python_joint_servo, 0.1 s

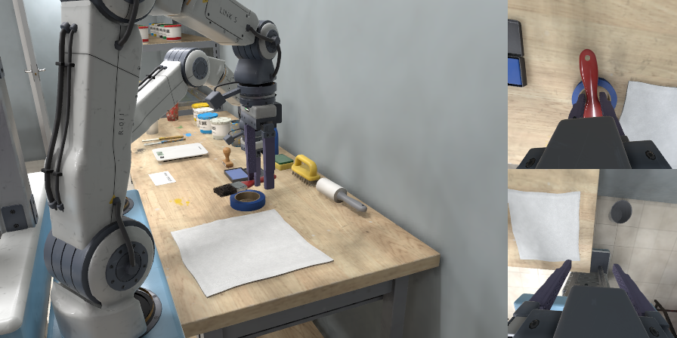R joints -33 6 109 0 66 33, 573 3 293, 0 0 -100, 0 -100 0, 80. L joints 33 55 71 0 54 -20, 736 486 72, 0 0 -100, 23 -97 0, 27. Torso joints 780. Camera 305 -705 589, 32 88 -35, 93 -35 -3
right.servo_j([-0.569, 0.099, 1.895, 0.000, 1.147, 0.569])
right.gripper.move(0.080)
left.servo_j([0.582, 0.961, 1.243, -0.001, 0.935, -0.353])
left.gripper.move(0.027)
torso.move(0.780)

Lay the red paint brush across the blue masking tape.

left.servo_j([0.576, 0.965, 1.238, 0.000, 0.935, -0.364])
left.gripper.move(0.017)
